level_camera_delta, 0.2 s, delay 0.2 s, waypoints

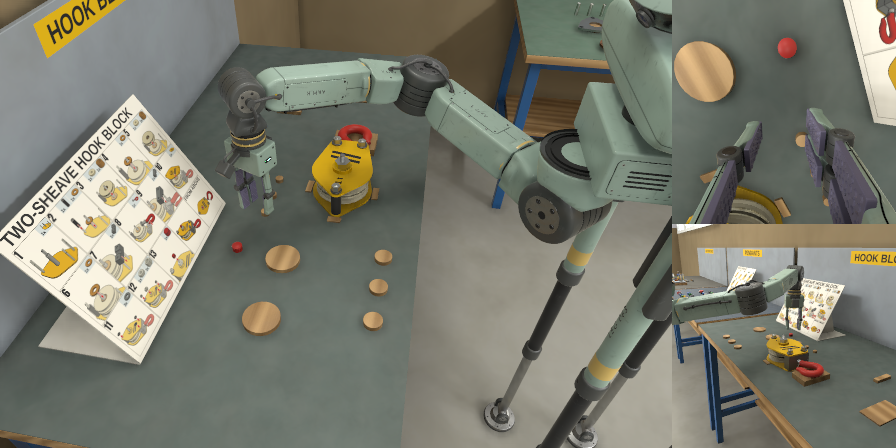R -163 682 798, 1 100 0, -83 1 56, 41. Base. Camera 1603, 0 68 73, 100 0 0

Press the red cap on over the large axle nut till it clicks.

R458522440500455501500 B500500500
